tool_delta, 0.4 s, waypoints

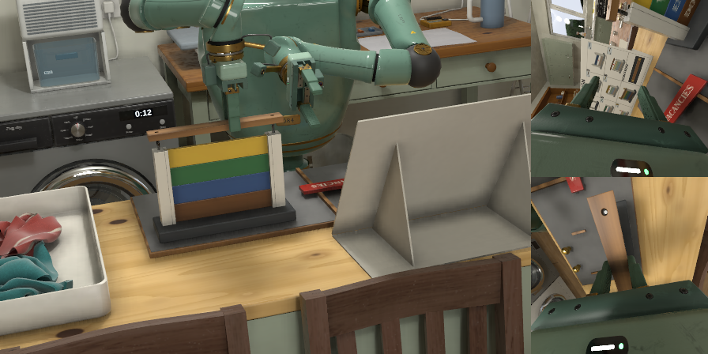R -95 476 1567, 0 100 0, 26 0 -97, 29. L 64 493 1691, 24 31 -92, -8 95 30, 69. Camera 1550, -2 35 94, 100 7 0

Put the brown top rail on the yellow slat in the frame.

R500499503500500500472 L500500500
